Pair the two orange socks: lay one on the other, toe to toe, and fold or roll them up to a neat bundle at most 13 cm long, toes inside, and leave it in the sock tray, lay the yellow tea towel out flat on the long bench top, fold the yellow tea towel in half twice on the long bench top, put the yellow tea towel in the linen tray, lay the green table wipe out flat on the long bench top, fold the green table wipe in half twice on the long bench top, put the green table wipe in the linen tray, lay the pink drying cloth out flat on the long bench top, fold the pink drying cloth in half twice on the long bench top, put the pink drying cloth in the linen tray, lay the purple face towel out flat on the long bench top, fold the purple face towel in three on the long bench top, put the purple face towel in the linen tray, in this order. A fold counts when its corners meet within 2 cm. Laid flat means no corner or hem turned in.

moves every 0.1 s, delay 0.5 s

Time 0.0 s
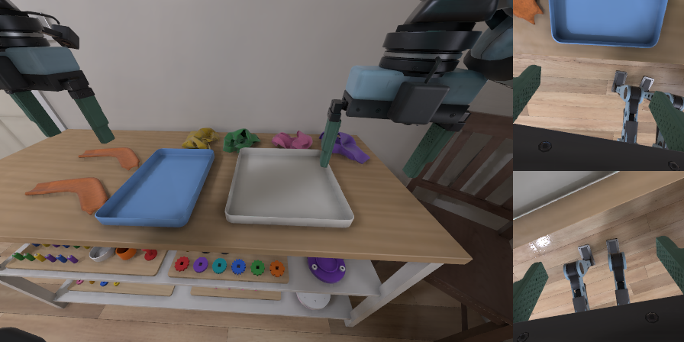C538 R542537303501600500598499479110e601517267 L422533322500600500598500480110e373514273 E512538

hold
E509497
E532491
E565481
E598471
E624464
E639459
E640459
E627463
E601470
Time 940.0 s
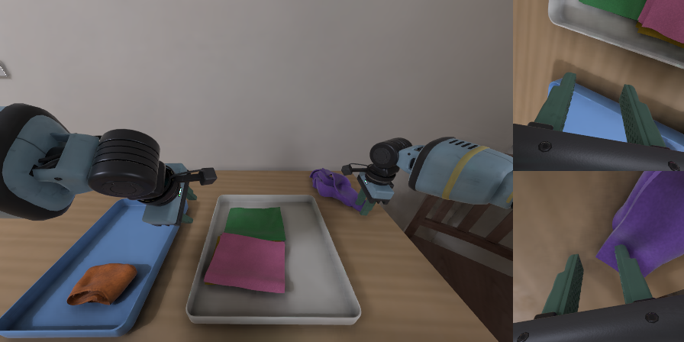C533 R590602356501600509513491599034e613539279 L461574328504586550501550413045e387517272 E500532

R501502501
R501502502501500499490
R501503503502500499500
R501503503502500500496
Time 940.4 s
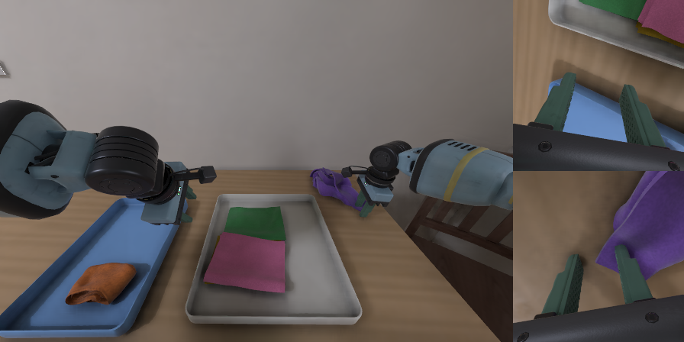C533 R590603356501599510513490599034e614539279 L461573328504586550501550413045e388516272 E500532

R501503503502500500500
R501502502501500499495
R501502503
R501502503500500500495
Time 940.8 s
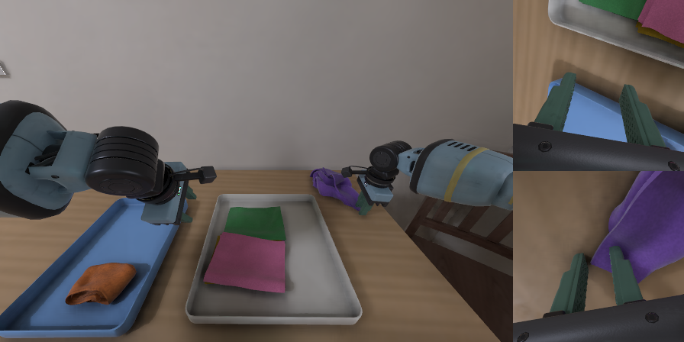C533 R590603356502599513513487598023e614539279 L461573328504586550501550413045e388516272 E500532

R501502503
R501502503499500500497
R501502503498500500500
R500502502497500500495
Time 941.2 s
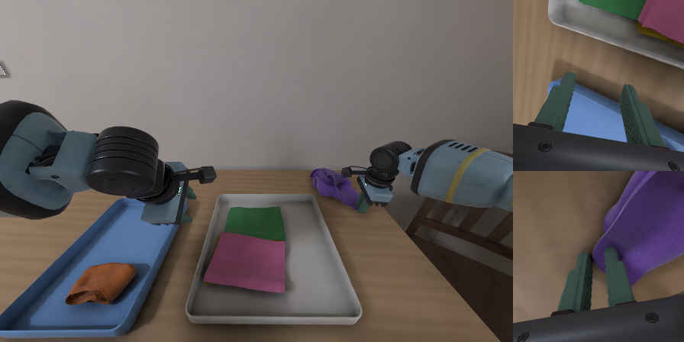C533 R590603358502599515513485598014e614539279 L461573328504586550501550413045e388516272 E500532

R500502502497500500500
R500502503498500501500
hold
R501502500499500500500
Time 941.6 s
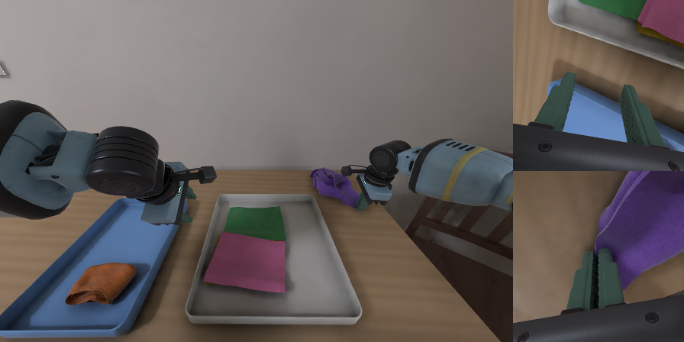C533 R591603359502599514513486598003e613539280 L461573328504586550501550413045e388516272 E500532

hold
hold
R499491501500500500500
R498479502501500500500
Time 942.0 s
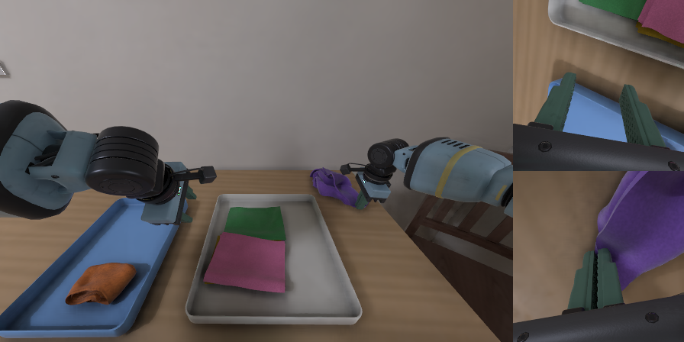C533 R591603360501599512513488598002e611539281 L461573328504586550501550413045e387516272 E500532

R496465503504500501500
R495457504506499501500
R494454508508498501500
R492456511509498501500
R493457513510498501500
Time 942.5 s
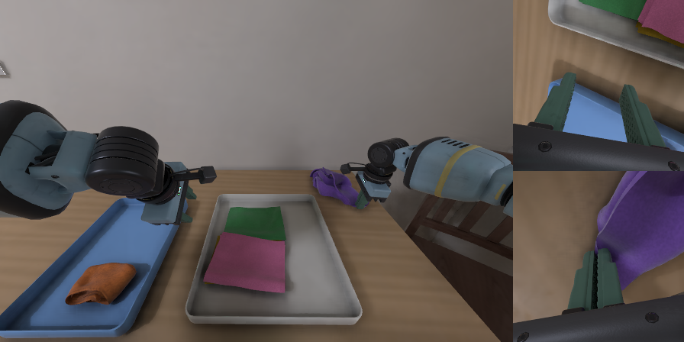C533 R590598360501599512513488598002e610538281 L461573328504586550501550413045e387516272 E500532

R493457515510497501500
R492456516510497501500e494479499
R491455515511498501500 Le500500500
R491455514512498501500e495482498
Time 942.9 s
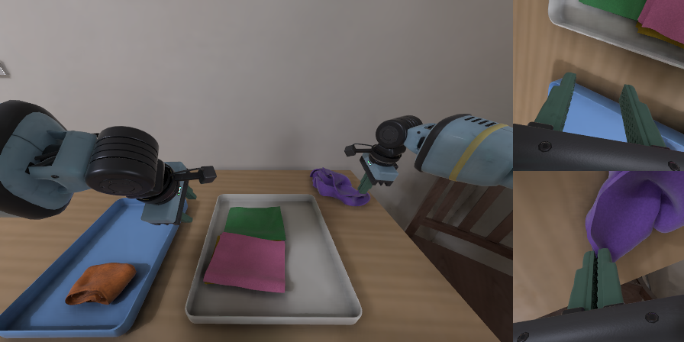C533 R588580363499597523511477597002e612531279 L461573328504586550501550413045e387516272 E500532

R492458513511497501500
R490452514511496501500
R490455513511496501500
R489455512512497501500e492485499
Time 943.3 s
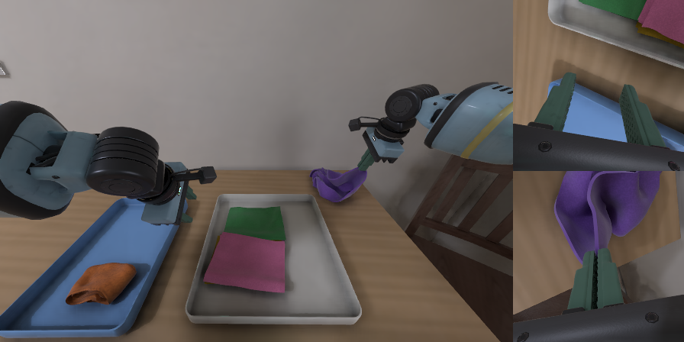C533 R585564369497593536508464593002e610525279 L461574328504586550501550414045e388517272 E500532

R487455511512497501500
R486455509511497502500
R484455508511496502500
R483456506511497501500e491485498
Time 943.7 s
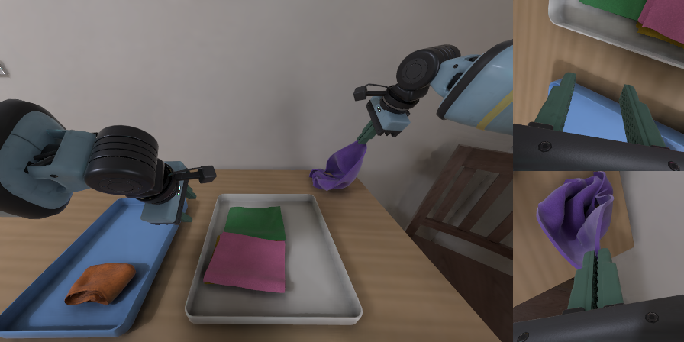C533 R581543375493586550504450587002e607517278 L461573328504586550501550413045e387516272 E500532

R480457503511498501500
R477459502509498501500
R474462502508498501500
R470463502508499501500
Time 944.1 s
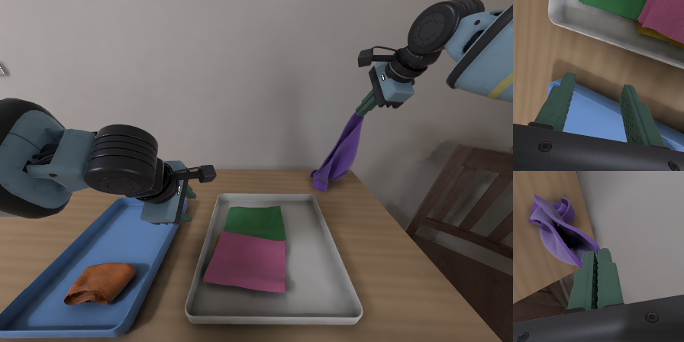C533 R575524379489577563502436577002e602511278 L461573328504586550501550413045e387516272 E500532

R468466501508500501500e477484499
R464472500507499501500
R461478499506499500500e478494505
R458484497504500500500
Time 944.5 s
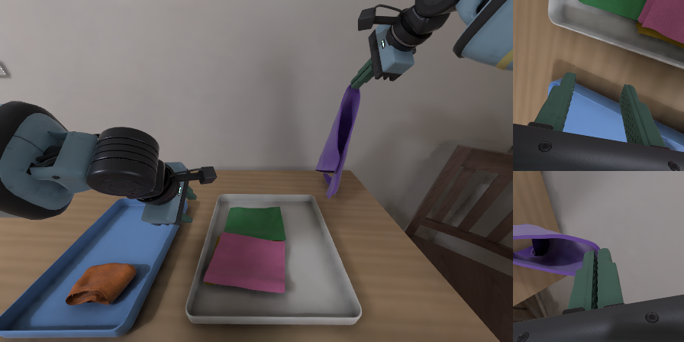C533 R566506381485567573500426568002e596505278 L461574328504586550501550413045e387517272 E500532

R456491495502500500500
R455493494502500500500
R457494494502500500500
R467497495
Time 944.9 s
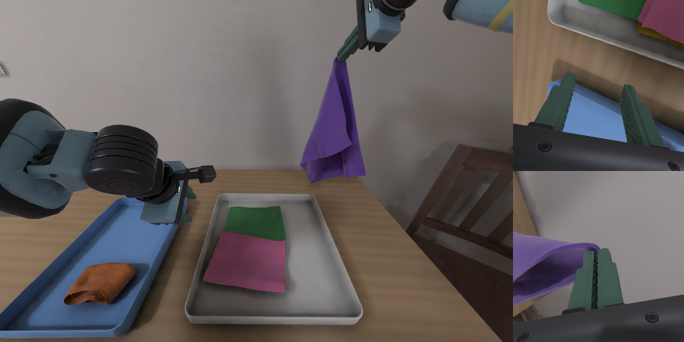C533 R551492381483559579500420559002e586499279 L461573328504586550501550413045e387516272 E500532

R480499497501500500500
R491499499
hold
hold
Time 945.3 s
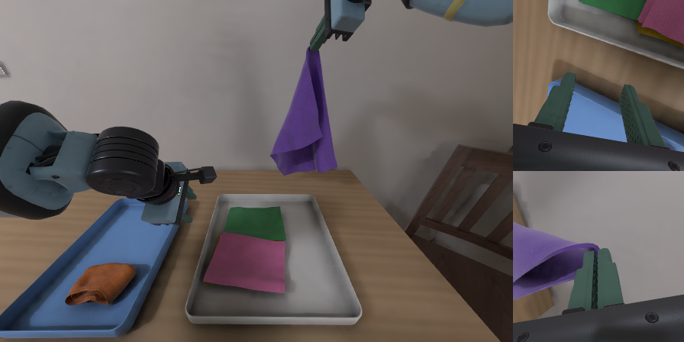C533 R530488378483556581500417556002e575498280 L461573328504586550501550413045e388516272 E500532

hold
hold
hold
R501500500
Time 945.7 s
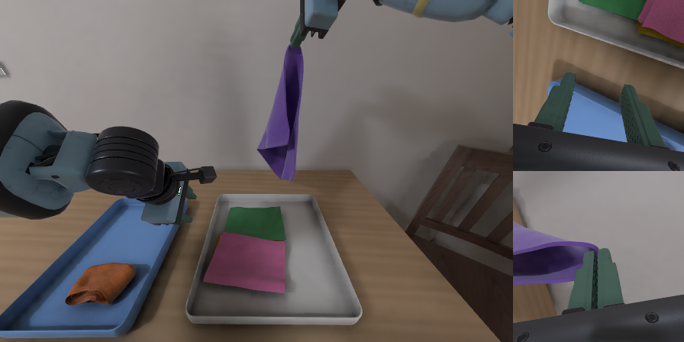C533 R524488378483555582500417556002e571497280 L461573328504586550501550413045e387516272 E500532

hold
hold
hold
hold
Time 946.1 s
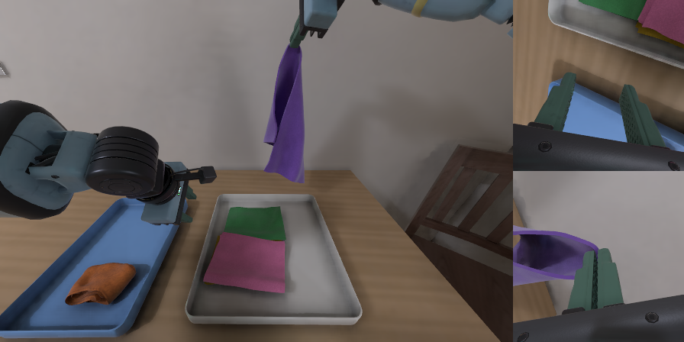C533 R524488378483555582500417556002e571497280 L461573328504586550501550413045e387516272 E500532

hold
hold
hold
hold
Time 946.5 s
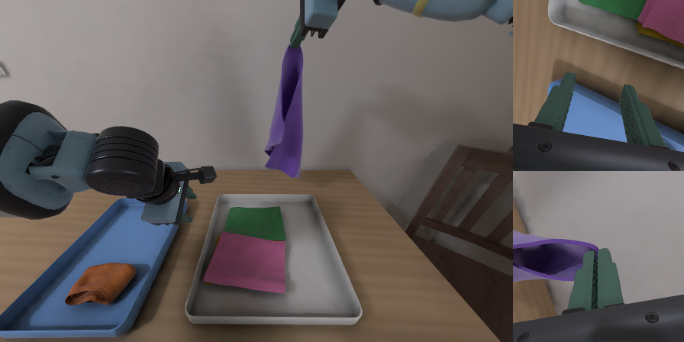C533 R525488378483555582500417556002e571497280 L461573328504586550501550413045e387516272 E500532

hold
hold
hold
hold
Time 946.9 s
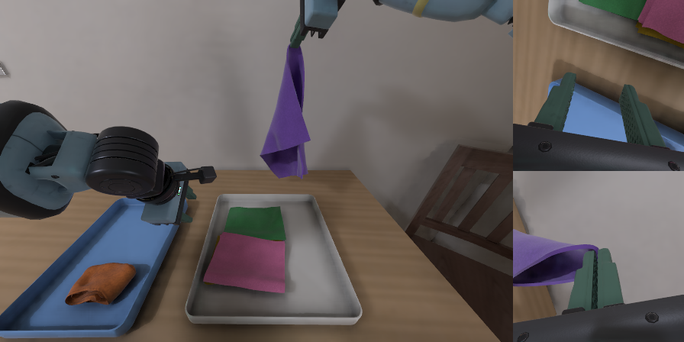C533 R525488378483555582500417556002e571497280 L461573328504586550501550413045e387516272 E500532

hold
hold
hold
hold
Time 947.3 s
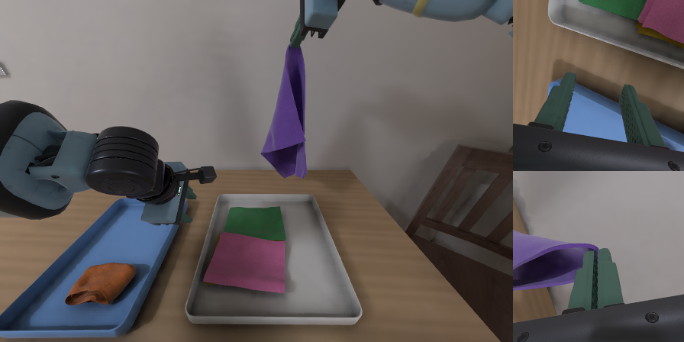C533 R525488378483555582500417556002e571497280 L461573328504586550501550413045e387516272 E500532

hold
hold
hold
hold
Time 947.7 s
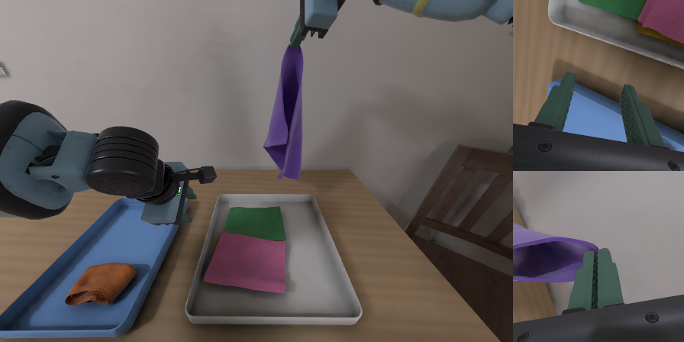C533 R525488378483555582500417556002e571497280 L461573328504586550501550413045e387516272 E500532

hold
hold
B500501500
B500504500
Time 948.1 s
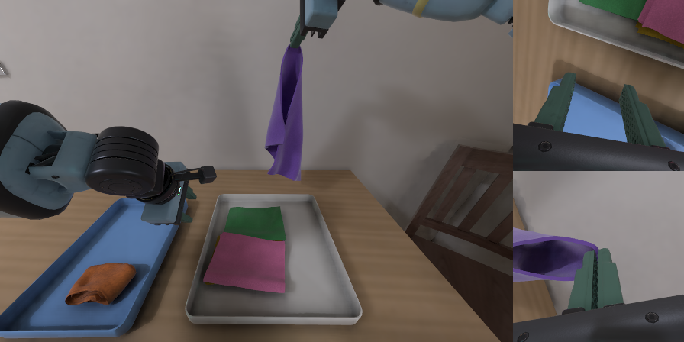C533 R525488378483555582500417556002e571497280 L461573328504586550501550413045e387516272 E500532

B499506500
B499508500
B498511500
B498513500
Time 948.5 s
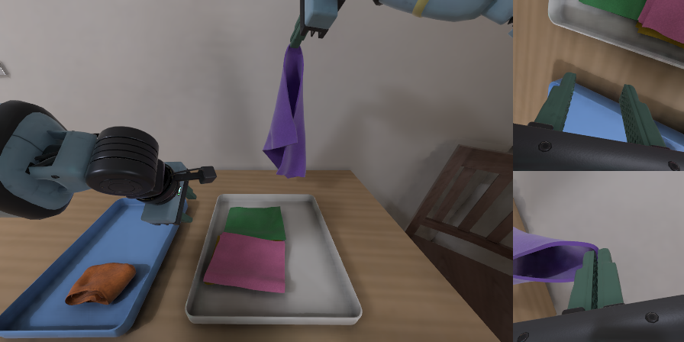C533 R525488378483555582500417556002e571497280 L461573328504586550501550413045e387516272 E500532

B498514499
B498516499
B498518500
B498520500
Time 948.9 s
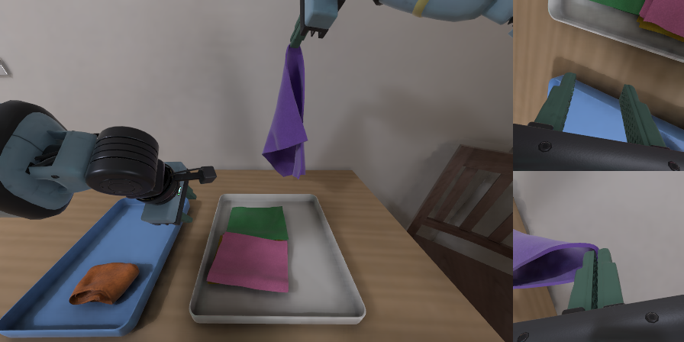C533 R525488378483555582500417556002e571497280 L461573328504586550501550413045e387516272 E500532

B497522500
B497524500
B497525500
B496527499
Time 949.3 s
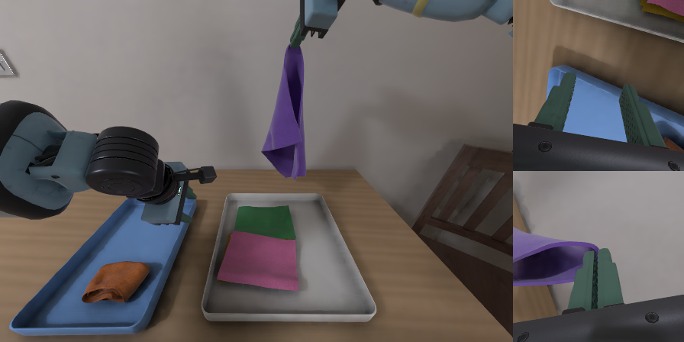C533 R525488378483555582500417556002e570497280 L461573328504586550501550413045e386516272 E500532

B496528499
B496530499
B496531500
B496533500
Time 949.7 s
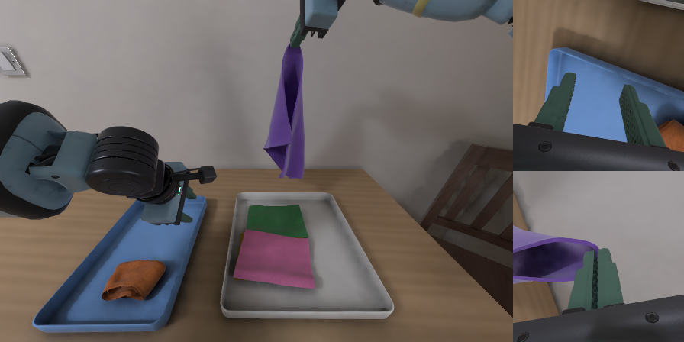C533 R525488378483555582500417556002e570497280 L461573328504586550501550413045e386516272 E500532

B496534499
B496535499
B495536499
B495537500
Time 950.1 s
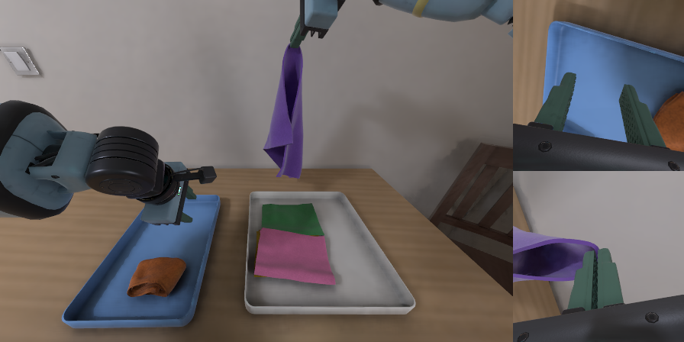C533 R525488378483555582500417556002e570497280 L461573328504586550501550413045e386516272 E500532

B495538500
B495538500
B495539499
B495540499
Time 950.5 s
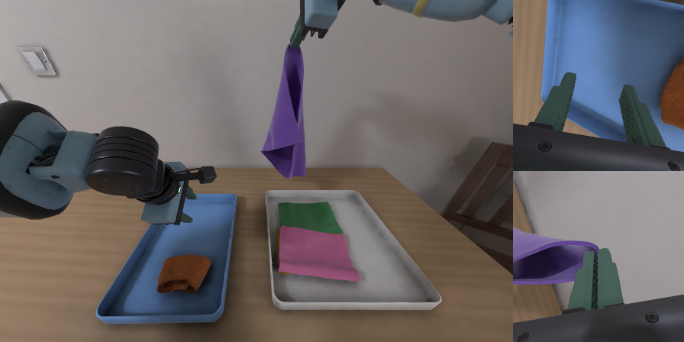C533 R525488378483555582500417556002e569497280 L461573328504586550501550413045e385516272 E500532

B495540499
B495540499
B495541499
B494541499
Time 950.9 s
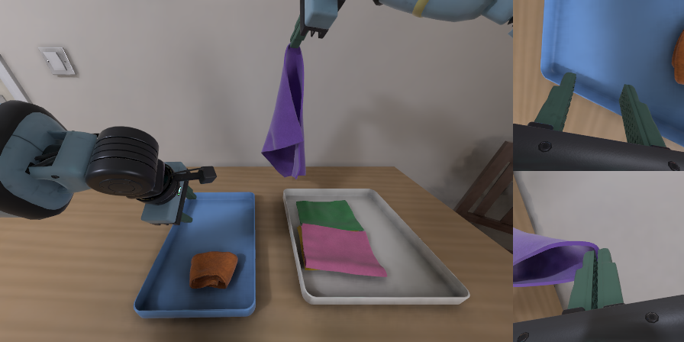C533 R525488378483555582500417556002e569497280 L461573328504586550501550413045e385516272 E500532

B494541500
B495541500
B495541499
B495540499
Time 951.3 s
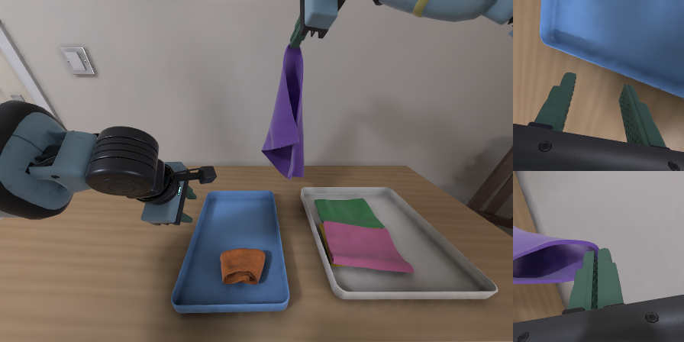C533 R525488378483555582500417556002e569497280 L461573328504586550501550413045e385516272 E500532

R500500500 B495539499
B495539500
B495539500
B495538499
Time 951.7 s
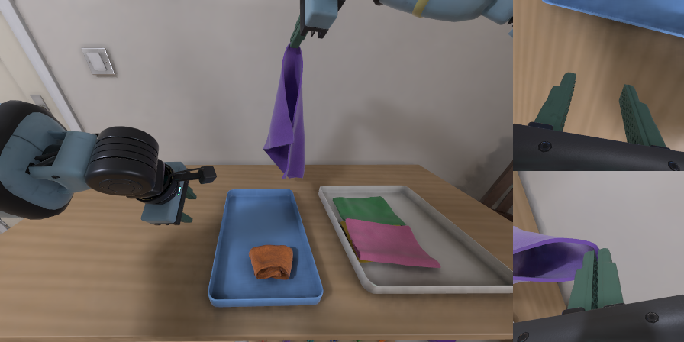C533 R525488378483555582500417556002e571497280 L461573328504586550501550413045e387516272 E500532

B495537499
B495536499
B495535500
B496534500
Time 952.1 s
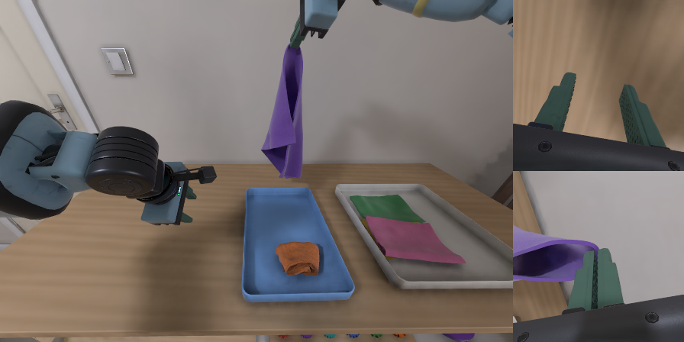C533 R525488378483555582500417556002e571497280 L461573328504586550501550413045e387516272 E500532

B496532500
B496531499
B496530499
B496529499
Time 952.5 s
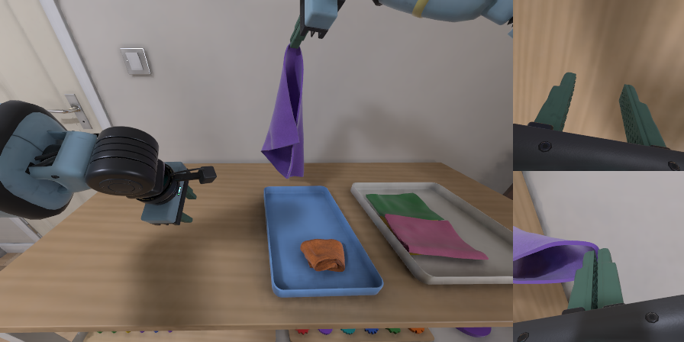C533 R525488378483555582500417556002e571497280 L461573328504586550501550413045e387516272 E500532

B497527500
B497525500
B497523500
B497522499
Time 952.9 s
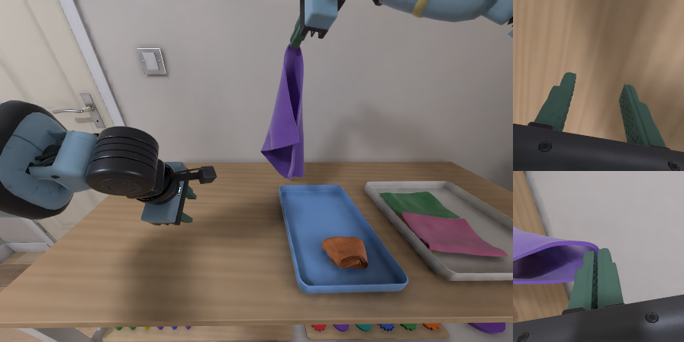C533 R525488378483555582500417556002e571497280 L461573328504586550501550413045e387516272 E500532

B497520499
B498518500
B498516500
B498514500
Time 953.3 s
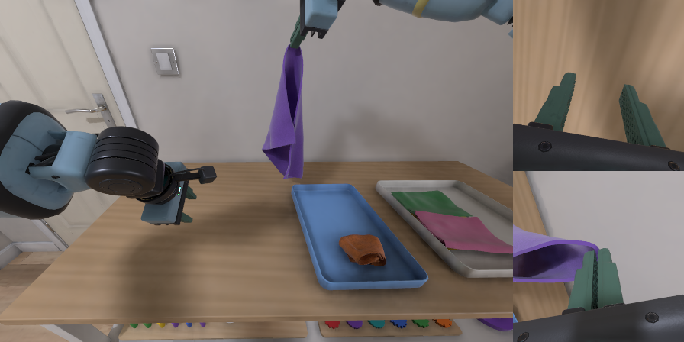C533 R525488378483555582500417556002e572497280 L461573328504586550501550413045e388516272 E500532

B498513500
B499511500
B499508500
B499506500
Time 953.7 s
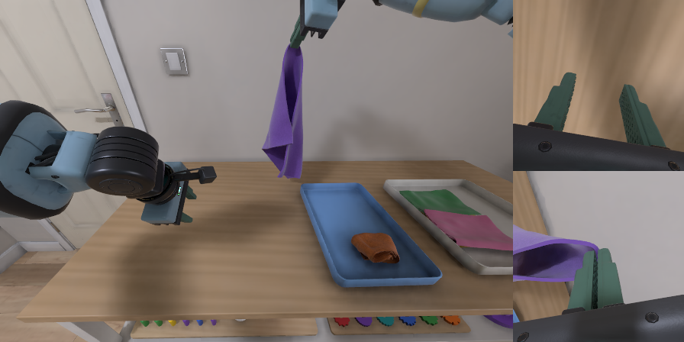C533 R525488378483555582500417556002e572497280 L461573328504586550501550413045e388516272 E500532

B499504500
hold
hold
hold
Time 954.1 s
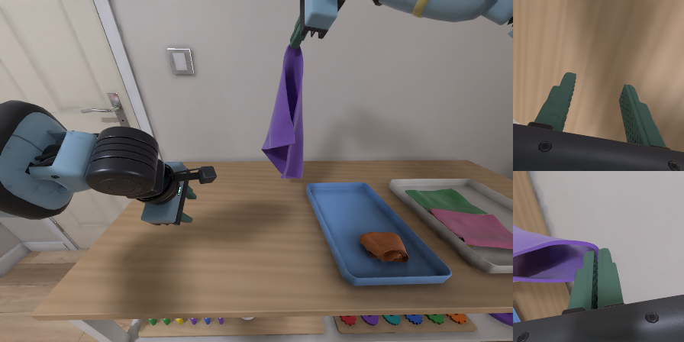C533 R525488378483555582500417556002e572497280 L461573328504586550501550413045e388516272 E500532

hold
hold
hold
hold
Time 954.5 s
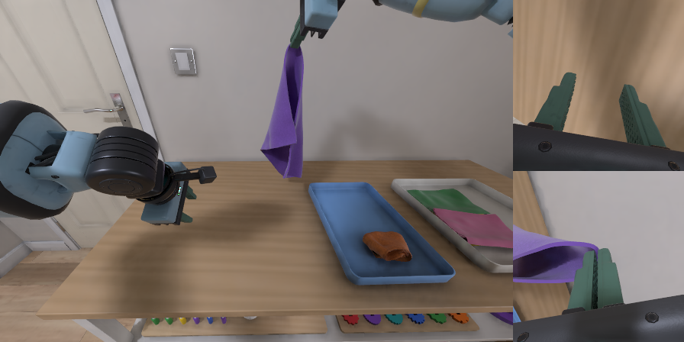C533 R525488378483555582500417556002e572497280 L461573328504586550501550413045e388516272 E500532

hold
hold
hold
hold
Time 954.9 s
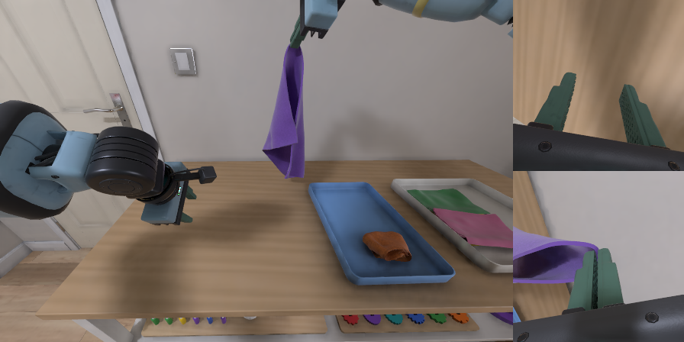C533 R525488378483555582500417556002e571497280 L461573328504586550501550413045e387516272 E500532

hold
hold
hold
hold
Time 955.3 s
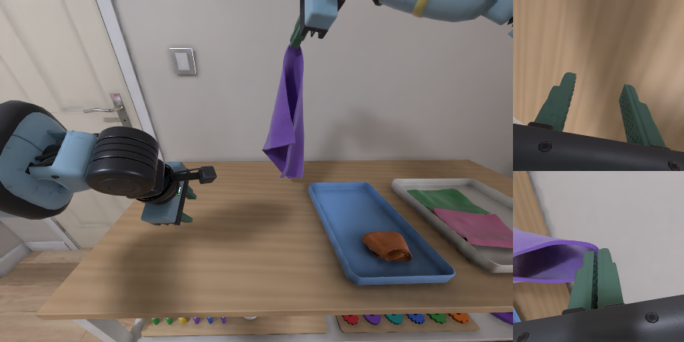C533 R525488378483555582500417556002e571497280 L461573328504586550501550413045e387516272 E500532

hold
hold
hold
hold
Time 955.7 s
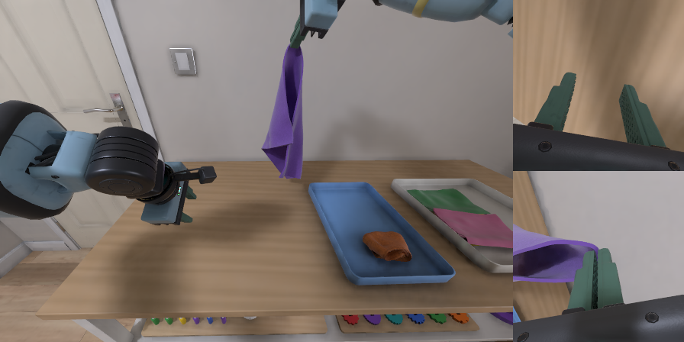C533 R525488378483555582500417556002e571497280 L461573328504586550501550413045e387516272 E500532

hold
hold
hold
hold
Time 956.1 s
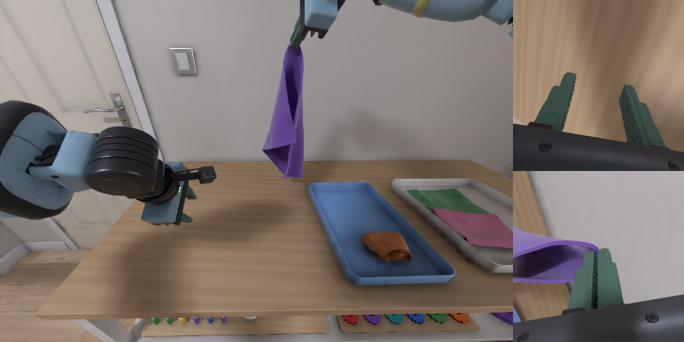C533 R525488378483555582500417556002e571497280 L461573328504586550501550413045e387516272 E500532

hold
hold
hold
hold
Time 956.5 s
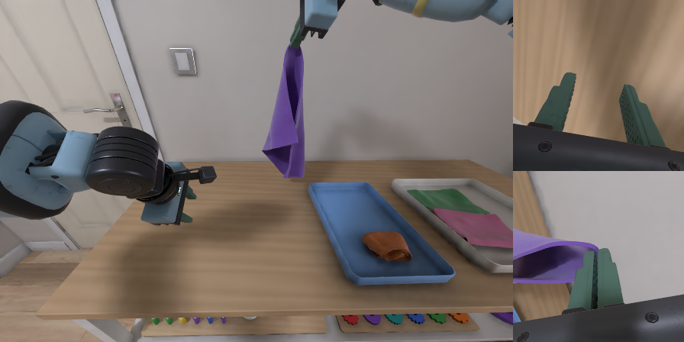C533 R525488378483555582500417556002e571497280 L461573328504586550501550413045e387516272 E500532

hold
hold
hold
hold
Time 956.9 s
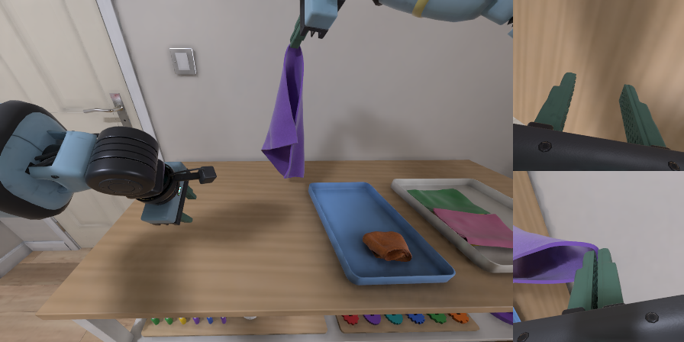C533 R525488378483555582500417556002e571497280 L461573328504586550501550413045e387516272 E500532

hold
hold
hold
hold
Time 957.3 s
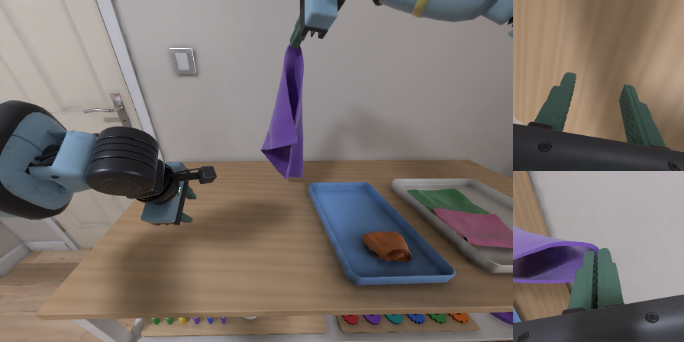C533 R525488378483555582500417556002e571497280 L461573328504586550501550413045e387516272 E500532

hold
hold
hold
hold
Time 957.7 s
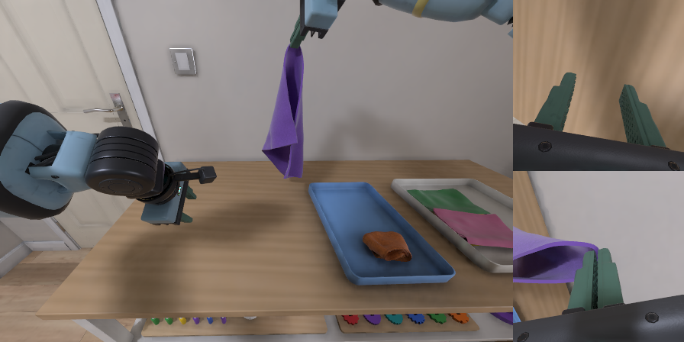C533 R525488378483555582500417556002e571497280 L461573328504586550501550413045e387516272 E500532

hold
hold
hold
hold
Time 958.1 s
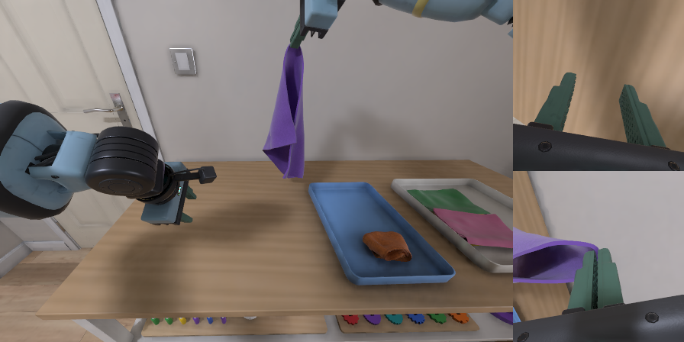C533 R525488378483555582500417556002e571497280 L461573328504586550501550413045e387516272 E500532

hold
hold
hold
hold
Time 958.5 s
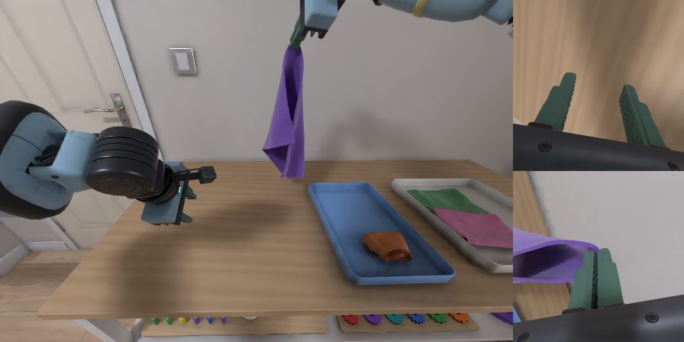C533 R525488378483555582500417556002e571497280 L461573328504586550501550413045e387516272 E500532

hold
hold
hold
hold
hold
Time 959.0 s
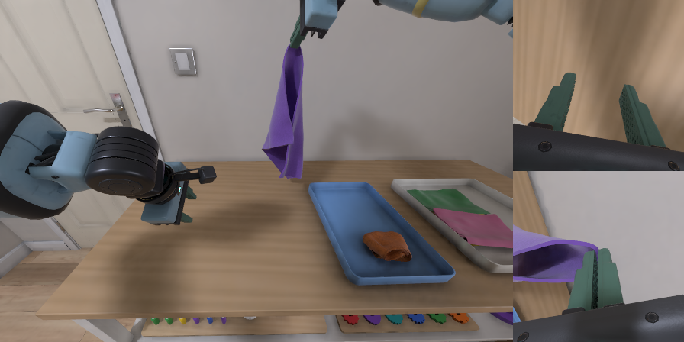C533 R525488378483555582500417556002e571497280 L461573328504586550501550413045e387516272 E500532

hold
hold
hold
hold
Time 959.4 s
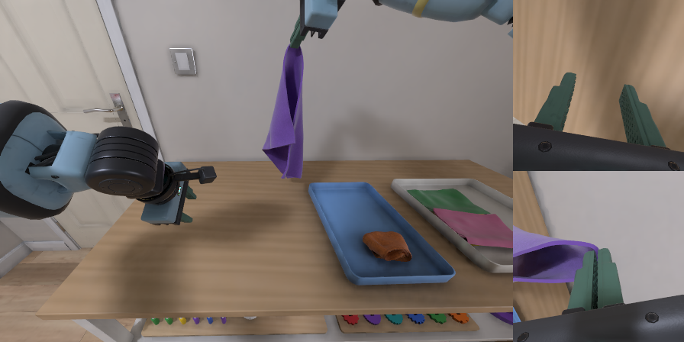C533 R525488378483555582500417556002e571497280 L461573328504586550501550413045e387516272 E500532

hold
hold
hold
R500501499500502501500 L501499500501498497500
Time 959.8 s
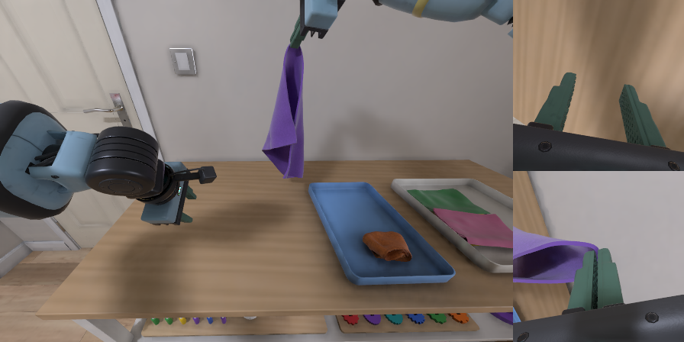C533 R525488378483555582500417556002e571497280 L461573328504586550501550413045e387516272 E500532

R499502498500505502500 L503498500501496494500
R499502498500507502500 L504497500502495491500
R499502498500508503500e496503503 L506496500503494489500
R499503498500509504500 L507496500503493488500
R499504497500509503500 L507496501503492488500
R499502496500509503500 L508496501503493488500
R498502496499509504500 L508496501503493488500
